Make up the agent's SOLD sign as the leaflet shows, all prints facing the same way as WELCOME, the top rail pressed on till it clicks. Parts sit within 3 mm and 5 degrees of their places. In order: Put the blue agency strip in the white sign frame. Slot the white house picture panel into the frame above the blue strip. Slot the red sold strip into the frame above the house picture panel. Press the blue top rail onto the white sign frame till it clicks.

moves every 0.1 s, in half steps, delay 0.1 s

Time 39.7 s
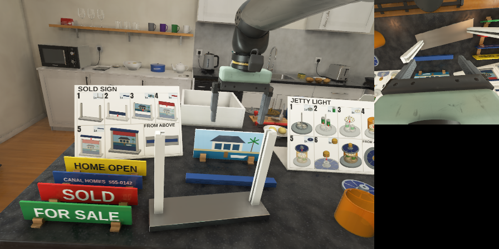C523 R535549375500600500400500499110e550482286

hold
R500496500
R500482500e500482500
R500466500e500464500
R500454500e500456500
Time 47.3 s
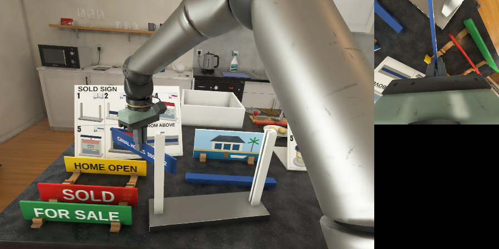C523 R476579389500600501430501429005e528482325

R577450486500562500500
R565454482500562500500
R556454480499562498500
R552456478499562498500
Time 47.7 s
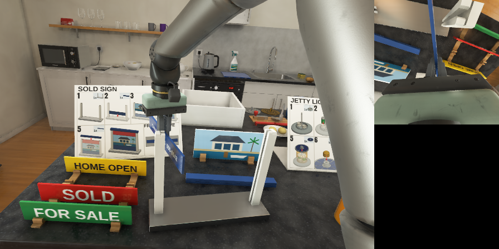C523 R492568385501600500405501470005e534473314

R549458476500560500500
R545458473500560500500
R545460473498562501500
R546460475498562501500
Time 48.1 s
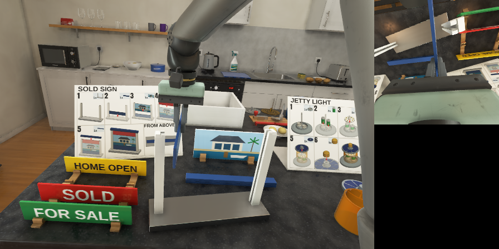C523 R502559380500600500402500518005e538467303

R546460475500562500500
R541460476499562498500
R540462477499562498500
R539464479500562500500
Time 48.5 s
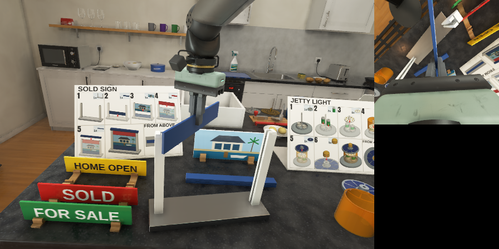C523 R512550374500600500421500562005e543464294

R537464480500562500500
R535468484500560500500
R532472487500558500500
R528480489500554500500
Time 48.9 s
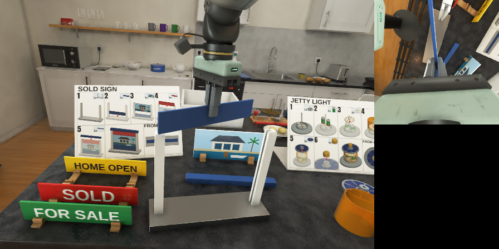C523 R520543370500600500458500591005e546462287

R522492490500544500500
R515506493499530498500
R508522497499518498500
R502524499
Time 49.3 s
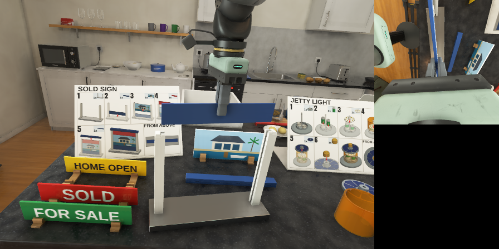C523 R523545369500600499483501599005e547461285

R502512499
hold
hold
hold
R498504501
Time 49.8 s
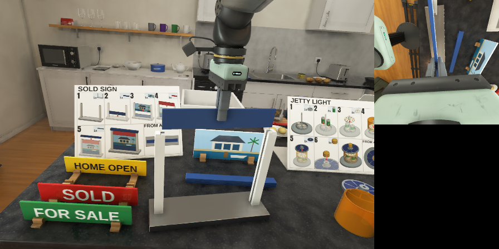C523 R524546369500600500483500598005e547461285

R497510499
R497514499
R498518501
R500530500
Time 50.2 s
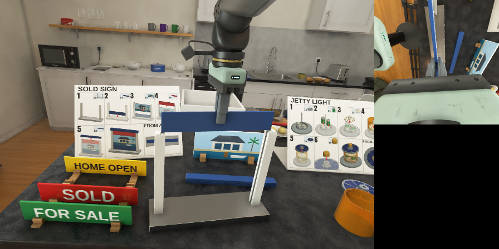C523 R523549369500600500482500598005e546461286

R500544500
R500560500
R500572500
R500576500
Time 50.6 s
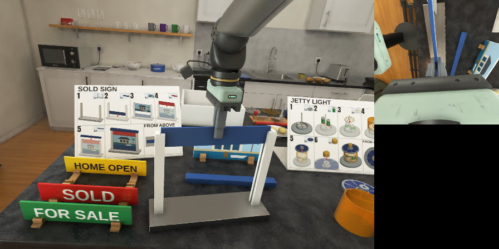C523 R523562369500600499483501598005e545463291

R500578500
R500578500
R500576500503502501500
R502576499
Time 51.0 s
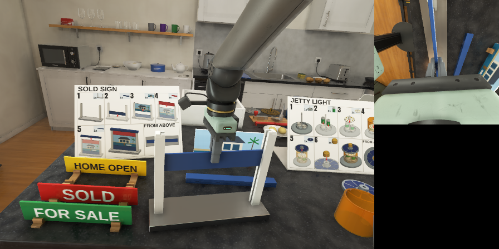C523 R523579369500600500483500599005e542465299

R502576499
R500576500
R500576500
R500572500
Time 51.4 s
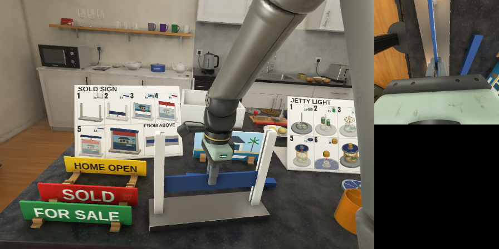C523 R523597369500600500483500599005e538470310

R500566500
R500550500
R500532500
R502514499
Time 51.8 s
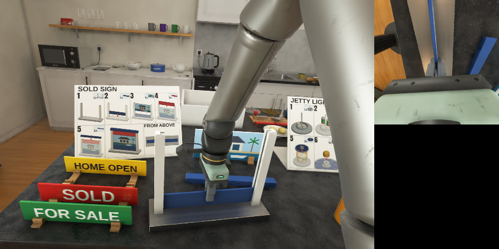C523 R523608369500600500483500599005e535475318

hold
hold
hold
R500500500500500500535
hold
